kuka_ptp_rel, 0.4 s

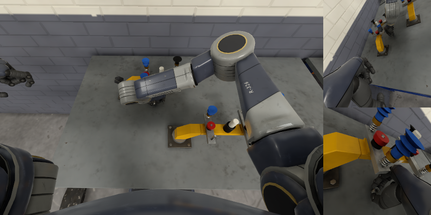R joints -10 86 -113 79 63 -92 136, 455 40 28, 0 0 -100, 77 -64 0, 7, tips 15 34 124, 24 56 125, 6 56 125, -10 40 65, -21 40 58. L joints 99 100 -86 84 134 -82 -71, 364 454 236, 0 0 -100, -57 82 0, 33, tips 15 -14 109, 15 -80 110, 6 -43 74, -10 -40 66, -22 -39 59. Torso joints 610. Base. Head 0 60. Camera 100 3 594, 50 0 -87, 0 -100 0

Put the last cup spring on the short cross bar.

R: PTP_REL {A1 1.20, A2 2.68, A3 2.65, A4 2.28, A5 1.50, A6 -2.76, A7 -1.20}
R: GRIP(0.0)
R: SET_index({index_x 0.5, index_y -1.5, index_z -0.8})
R: SET_ring({ring_x 0.1, ring_y -0.1, ring_z -2.4})
R: SET_little({little_x 0.7, little_y 1.1, little_z -1.3})
L: GRIP(33.4)
